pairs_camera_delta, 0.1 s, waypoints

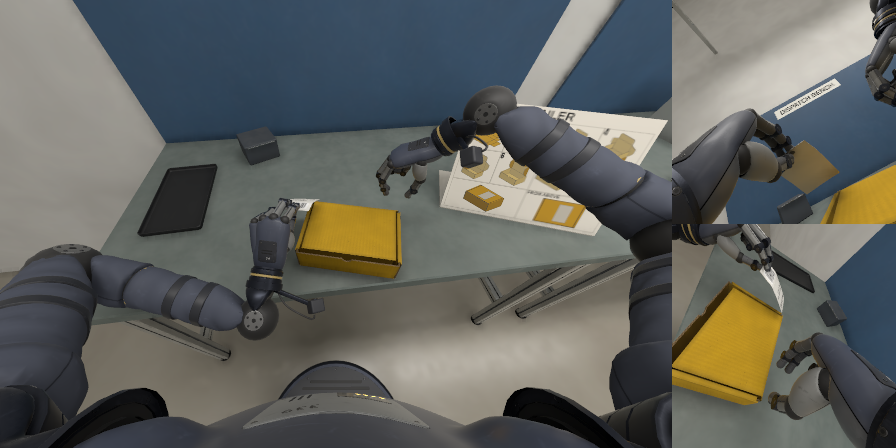R 146 -79 533, -1 62 78, -95 -25 19, 35, tips 15 22 124, 24 72 125, 6 72 125, -10 40 66, -21 39 60. L -94 -31 489, 14 -60 79, -3 79 61, 0, tips 16 -43 123, 24 -54 125, 6 -52 125, -10 -43 56, -22 -42 50. Base. Head 0 52. Camera 522, 0 -62 -78

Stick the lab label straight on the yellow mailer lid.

R: position x=+1 y=+0 z=+2 rotation rx=+0.1 ry=+0.4 rz=+0.4 grip=+1 thumb thumb_x=+0 thumb_y=+0 thumb_z=+0 index index_x=+0 index_y=+0 index_z=+0 middle middle_x=+0 middle_y=+0 middle_z=+0 ring ring_x=+0 ring_y=+0 ring_z=+0 little little_x=+0 little_y=+0 little_z=+0 | L: position x=+99 y=+25 z=-10 rotation rx=+0.0 ry=-0.3 rz=-0.4 thumb thumb_x=+1 thumb_y=-16 thumb_z=-7 index index_x=-2 index_y=+8 index_z=-4 middle middle_x=-1 middle_y=+9 middle_z=-5 ring ring_x=+0 ring_y=+0 ring_z=+0 little little_x=+1 little_y=+1 little_z=+1 | base forward=+0 left=+0 turn_left=+0.0 | head pan=-0.4 tilt=-0.1
